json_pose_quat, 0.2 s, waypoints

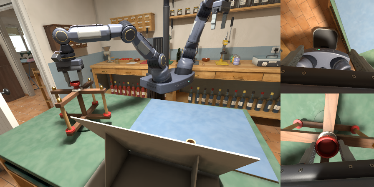R 59 -776 254, 0 0 -100, -56 -83 0, 51. L 378 -8 469, 0 0 -100, 0 -100 0, 110. Base. Camera 766 -880 459, -74 53 -42, 61 79 -7
{"right": {"position": [0.059, -0.776, 0.254], "rotation": [0.001, 0.957, -0.290, 0.000], "gripper": 0.051}, "left": {"position": [0.378, -0.008, 0.469], "rotation": [0.001, -1.000, 0.000, 0.001], "gripper": 0.110}, "base": [0.000, 0.000, 0.000]}

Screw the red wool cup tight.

{"right": {"position": [0.059, -0.777, 0.254], "rotation": [0.001, 0.956, -0.294, 0.000], "gripper": 0.071}, "left": {"rotation": [0.000, -1.000, 0.000, 0.001]}}
